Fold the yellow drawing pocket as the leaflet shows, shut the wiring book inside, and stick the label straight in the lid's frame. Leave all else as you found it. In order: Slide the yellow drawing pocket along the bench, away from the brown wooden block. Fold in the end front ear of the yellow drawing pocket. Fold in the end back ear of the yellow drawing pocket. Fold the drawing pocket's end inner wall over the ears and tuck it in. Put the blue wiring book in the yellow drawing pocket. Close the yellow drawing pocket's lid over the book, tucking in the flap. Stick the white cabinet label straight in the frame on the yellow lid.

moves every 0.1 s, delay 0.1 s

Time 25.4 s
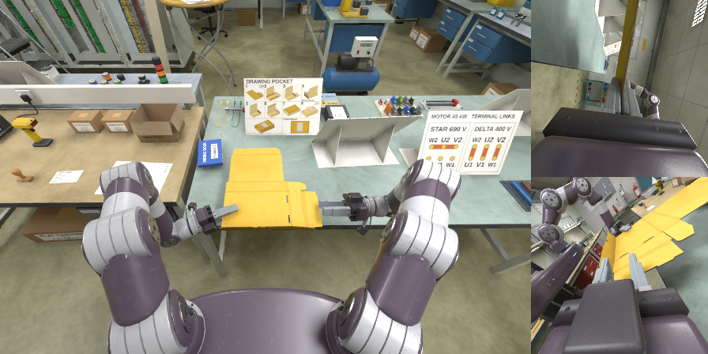C550 R545655343400501497498543590034e587594320 L475666349591500542500400500006e423598322 E500550

R495512544456501500500
R491519543458501499500
R489522541461501499500
R483519534467502500500
R475515526474502500500
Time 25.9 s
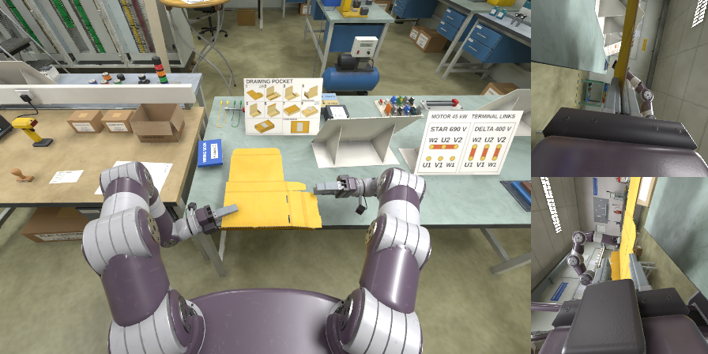C550 R544662368400500496499597525034e582612327 L475666349590500543500400500006e423598322 E500550

R466509515486502499500
R462504505495502500500
R471500499
R485499498500501500466
R495499499
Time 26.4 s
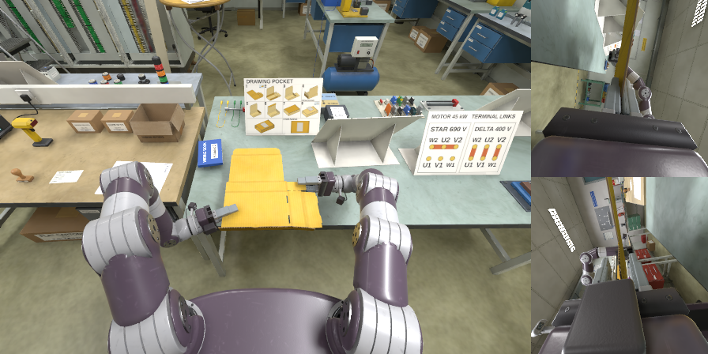C550 R529666375400500497500600500034e573617331 L475666349591500542500400500006e423598322 E500550

hold
hold
R499499498502500500500
R499497498510500500500
R499494498520500500500
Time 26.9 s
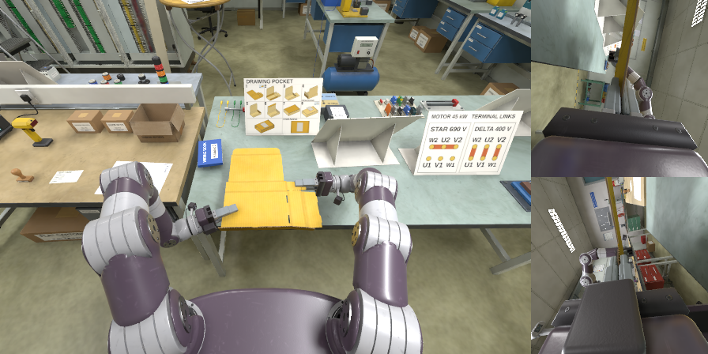C550 R527666375400500497500600501006e572617331 L475666349591500542500400500006e422598322 E500550

R499491497533500501500
R500488495543500501500
R500488492549500501500
R500488490552499501500
R499491489553497502500
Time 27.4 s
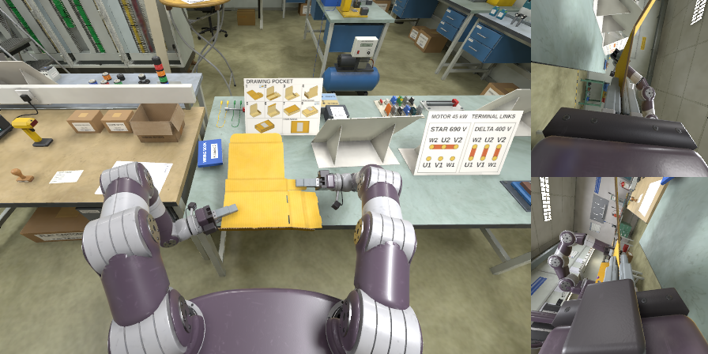C550 R528662374400500498499581559006e572611331 L475666349591499542499400499006e422598322 E500550

R500493488553495503500
R500496487553493503500
R500497487553491502500
R499498488553489500500
R499499488552488498500
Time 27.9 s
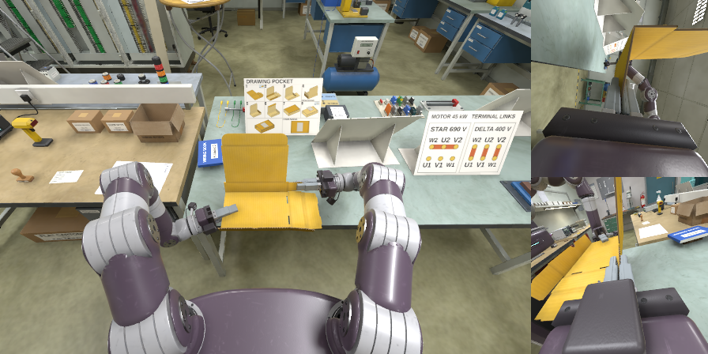C550 R528659369401500490490499599006e572609330 L475666349591500542500400499006e422598322 E500550

R499501489548489496500
R499502489547491495500
R499504490544494495500
R499505491541496496500
R500506492537498498500
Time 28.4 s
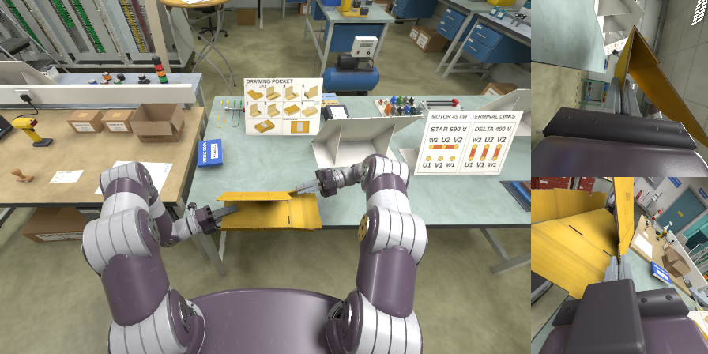C550 R528660364404518480474430566006e570599328 L475666349591500542500400499006e422598321 E500550

R500505493532499499500
R499503496520500499500
R499501498
R499500500503501500500
R499499500498501501500
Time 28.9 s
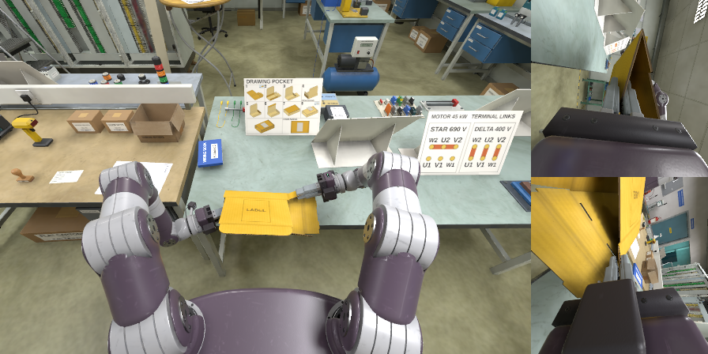C550 R528662361405528489470407523007e570593326 L475666349591500541501400498009e422598322 E500550

R499496504479502502500
R499492507458504504500
R499492508448506507500
R500494508448509509500
R500495507449511507500
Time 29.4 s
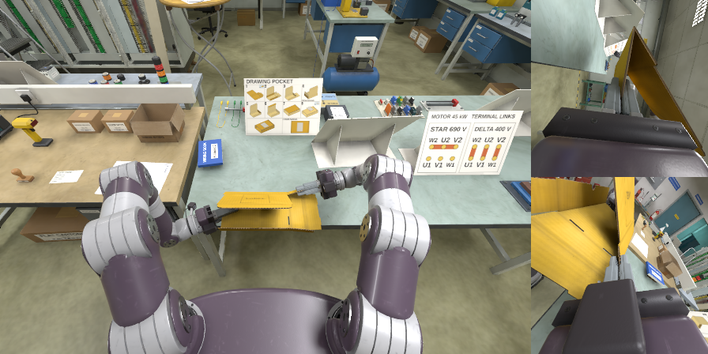C550 R528660364403517483476429566006e571600329 L475666349590501543501400499006e423598322 E500550

R500496507451511505500
R499497507456510503500
R499498506464508502500
R499498504479505501500
hold
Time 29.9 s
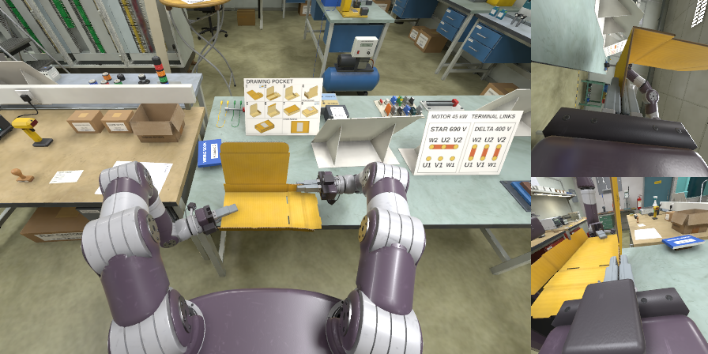C550 R528659367400501495495494600006e572605329 L475666349590500543500400500006e422598322 E500550

hold
hold
R499498499500500501530
hold
hold
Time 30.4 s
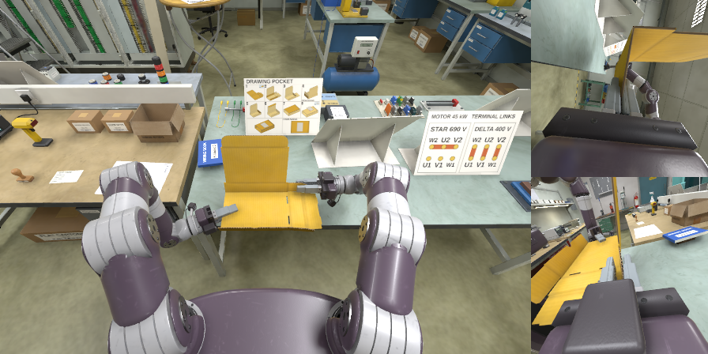C550 R528659368400500497497507600032e573605329 L475666349591500543500400500006e423598322 E500550

hold
R501499498498499491500
R502498495494497475500
R503497492492495463500
R504497491491494458500
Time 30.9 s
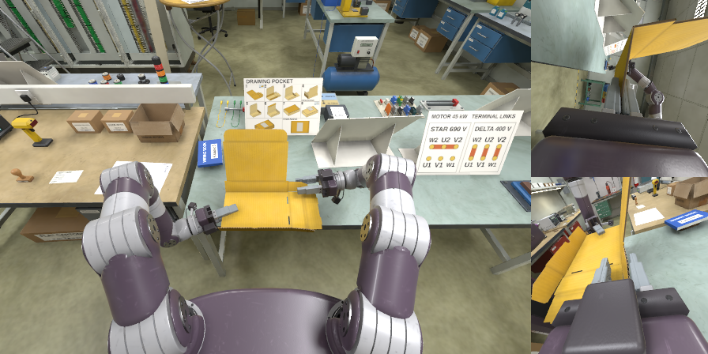C550 R528659367403522494497513599036e571597328 L475666349591500542500400500006e422598321 E500550

R506496489492495466500
R509494484496497482500
R506494480499499494500
R500494478
R491494477
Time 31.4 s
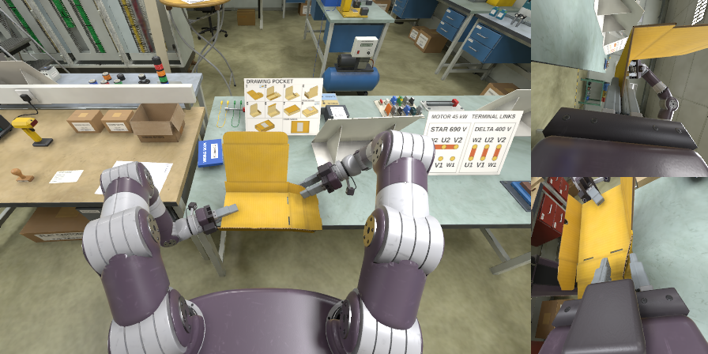C550 R531657360418556487499522598036e566576322 L475666349591499541500400500006e423598322 E500550

R484495479
R479496483
R477497489
R476498494
R477499498 L501499499500499500500
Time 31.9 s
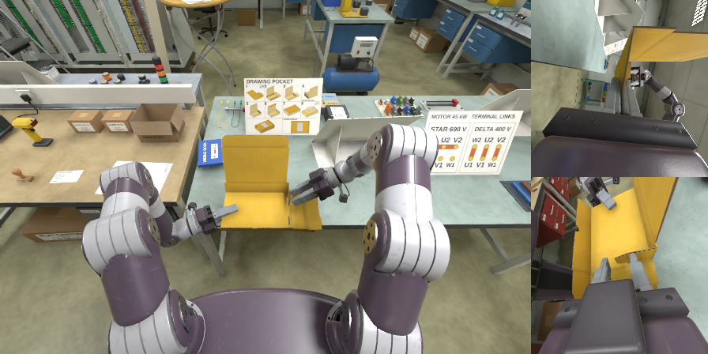C550 R521655352418556486499522598036e561569318 L475666349591500542500400500006e423598322 E500550

R478500503
R480501507
R484501509
R488501509
R497500503
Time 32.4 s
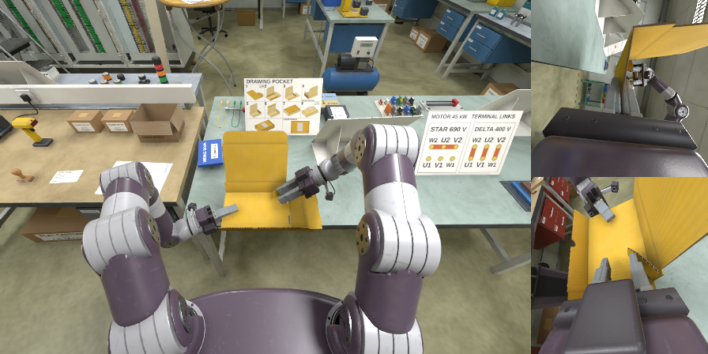C550 R512656355419556486498522597036e555570320 L475666349590500543500400500006e423598322 E500550

R511498490
R522495483
R527495484
R533493492
R542487501
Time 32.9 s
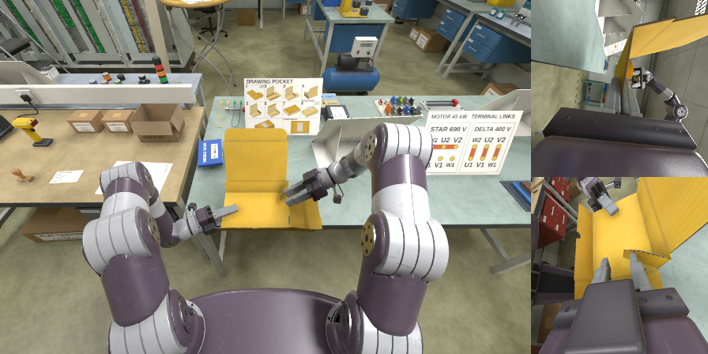C550 R519655351418556486499522598036e558568318 L475666349590500543500400500006e423598322 E500550

R544486499503499500491
R537490485509499500500
R526498466515500500485
R514504451520500500500
R506508444522499500486
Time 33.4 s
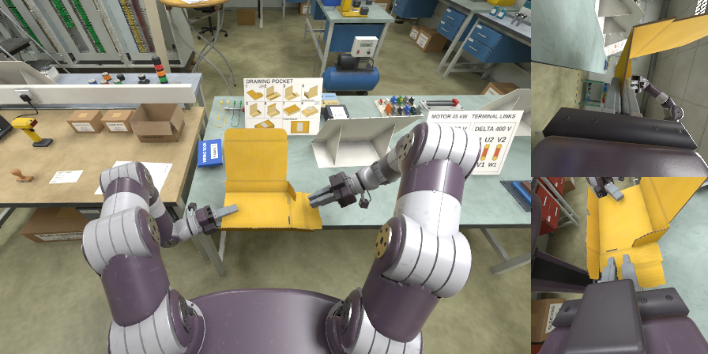C550 R537651343418557495499506600014e569563310 L475666349590500543500400500006e423598321 E500550

R503510442523499500500
R494514457518499500500
R480519482509499500500
R479517505
R490506517
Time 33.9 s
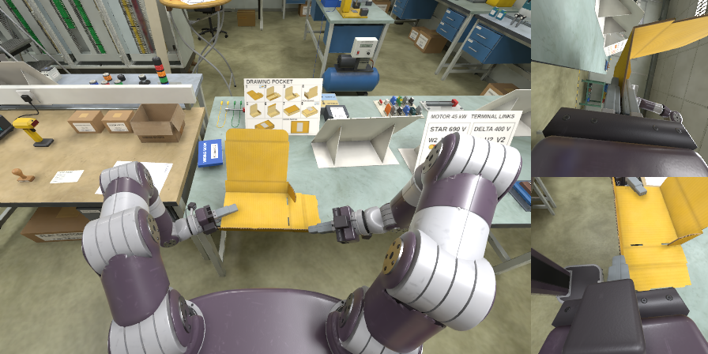C550 R533658325418555512498477597000e572560300 L475666349591501542501400499007e422598323 E500550

R497497522500500500500
R496494523
R489494521
R483494519
R478495515
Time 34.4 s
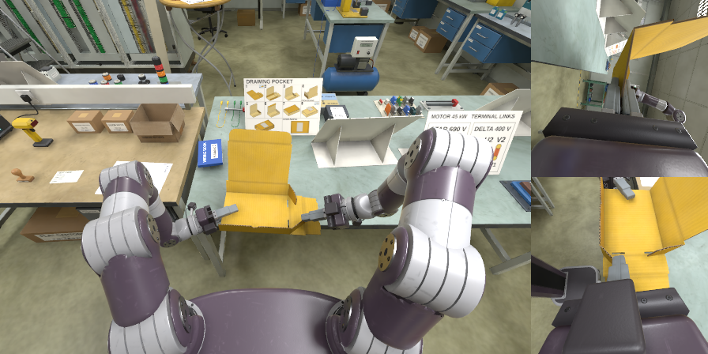C550 R529657336418556511498477597000e568561305 L475666349591502542502400500007e423597322 E500550

R475497510
R475498504
R477499499
R479501495
R481502491
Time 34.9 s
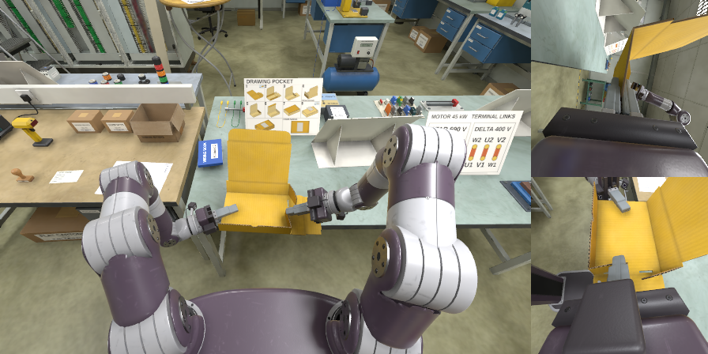C550 R517656339418556511498477597000e560560307 L475666349591501542501400500006e423598322 E500550

R484502489 L500498500
R488502489
R498500496
R512498507
R522497514
